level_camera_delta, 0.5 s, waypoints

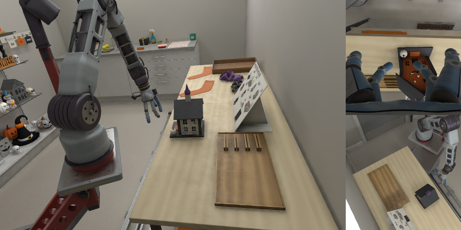R -161 552 1105, 23 97 -3, 13 0 99, 126, tips 18 -93 136, 18 93 137, -18 32 149, -18 -34 147. Base. Camera 702, -6 46 89, 99 12 0

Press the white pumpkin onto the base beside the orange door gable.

R501500500500500500499t500499500i500499500m500500500r500500500 B500500500
